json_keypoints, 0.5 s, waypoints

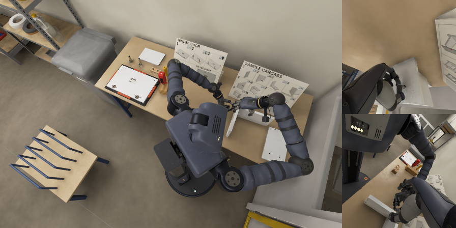R 384 27 306, 0 1 -100, -60 80 0, 68, tips 15 6 125, 21 88 125, 4 88 125, -13 89 122, -28 91 109. L 457 126 99, 49 -87 -4, 35 16 92, 0, tips 18 -36 106, 19 -53 108, 7 -45 63, -10 -43 56, -22 -42 51. Base. Camera -95 -177 1282, 11 40 -91, 86 -50 -11
{"right": {"points": [383.9, 26.7, 426.4, 410.6, -7.5, 306.2, 357.7, 62.3, 306.5], "thumb": [15.1, 5.7, 124.6], "index": [21.3, 88.3, 125.1], "middle": [3.9, 88.3, 125.4], "ring": [-12.6, 89.1, 121.6], "little": [-27.6, 90.8, 108.7]}, "left": {"points": [398.2, 230.8, 103.9, 460.6, 127.9, 108.6, 453.5, 124.7, 90.1], "thumb": [18.2, -36.0, 105.9], "index": [19.4, -52.9, 107.5], "middle": [6.7, -44.7, 63.0], "ring": [-10.3, -43.0, 56.1], "little": [-22.0, -41.7, 51.0]}, "base": [0.0, 0.0, 0.000]}

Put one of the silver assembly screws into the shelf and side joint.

{"right": {"points": [383.8, 26.7, 426.4, 410.7, -7.8, 306.3, 357.4, 62.5, 306.5], "thumb": [15.1, 5.8, 124.7], "index": [21.3, 88.4, 125.0], "middle": [3.5, 88.7, 125.8], "little": [-27.5, 90.9, 108.9]}, "left": {"points": [399.0, 228.1, 103.8, 461.3, 125.1, 108.6, 454.2, 121.9, 90.1], "thumb": [19.2, -38.0, 104.9], "index": [19.4, -49.9, 105.5], "middle": [6.7, -44.8, 63.0], "ring": [-10.4, -43.3, 55.9], "little": [-21.5, -41.4, 51.3]}, "base": [0.0, 0.0, 0.001]}
